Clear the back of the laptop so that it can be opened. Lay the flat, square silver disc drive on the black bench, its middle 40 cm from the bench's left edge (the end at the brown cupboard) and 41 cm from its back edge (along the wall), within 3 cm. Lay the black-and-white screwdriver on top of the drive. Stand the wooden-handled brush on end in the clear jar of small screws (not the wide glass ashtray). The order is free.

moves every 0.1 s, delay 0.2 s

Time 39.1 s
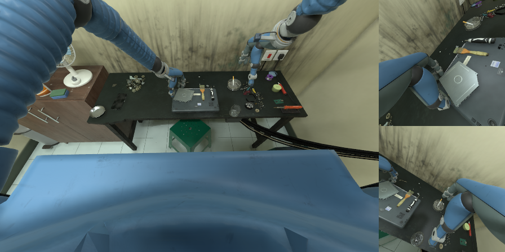C559 R578612406501600500499500600154t526483696i537667699m507668700r478668694e585456308 L475674434497600498450496414086t526480698i542365700m511371699r481432593e430523343

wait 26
Lt500501500i500503500m500499500
L498497496t500510502i500494501m500490501r500501504
L498495496t500524501i500484501m500476501r500503510
L498492497t501522501i500480500m500471500r500504511
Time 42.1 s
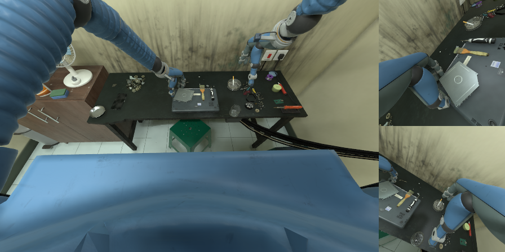C559 R578612406501600500499500600154t526483696i537667699m507668700r478668694e585456308 L475674434497600498450496414091t526482699i542364700m511368700r482433594e429523343

L498491497501500499500t500520498i500486499r500501509
L498490497501499499500i500490499
L498490496
L499490496501499499500t500502500
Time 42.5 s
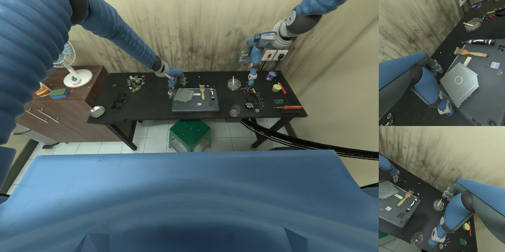C559 R578612406501600500499500600154t526483696i537667699m507668700r478668694e585456308 L475671434497600498450497414142t526509698i542342700m511340700r482436606e427521342

L501492495
L503495493500498499500
L505497492
L507498491500497499500
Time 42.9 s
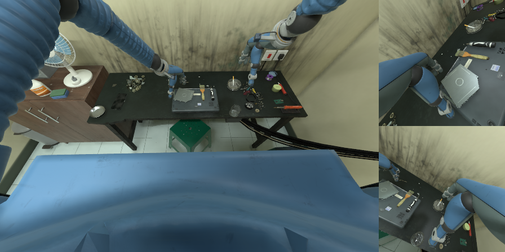C559 R578612406501600500499500600154t526483696i537667699m507668700r478668694e585456308 L476668434498600499451498413146t526511698i542339700m511339700r482435606e424520342

L507499490500497500500
L507500490500497500500
L507500491501497500500
L507500491
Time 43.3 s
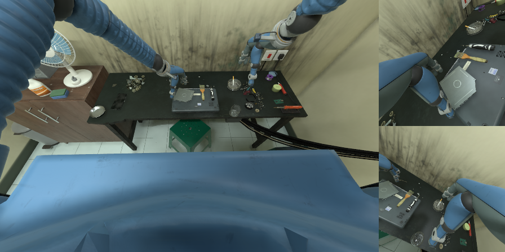C559 R578612406501600500499500600154t526483696i537667699m507668700r478668694e585456308 L479668432498600499454498411146t526511698i542339700m511339700r482435606e422520342

L507500490500498499500
L507499491500498499500
L507499492500497499500e501510502
L507500491500497499500e501510502
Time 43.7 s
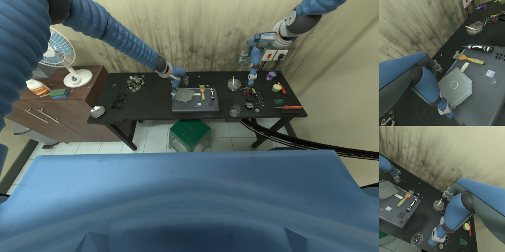C559 R578612406501600500499500600154t526483696i537667699m507668700r478668694e585456308 L481668430498600500456499410146t526511698i542339700m511339700r482435606e418521342

L507501491
L507500491501498499500
L508500491501497499500
L508500490
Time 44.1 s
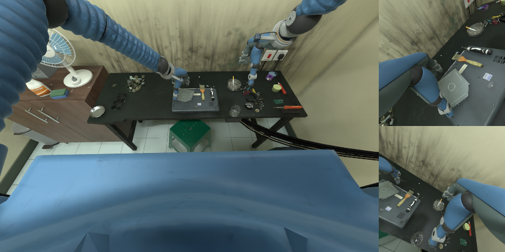C559 R578612406501600500499500600154t526483696i537667699m507668700r478668694e585456308 L484668428498600500459500409146t526511698i542339700m511339700r482435606e415523342

L508499491500497500500
L507498492
L506498493500498500500
L506499493500498499500
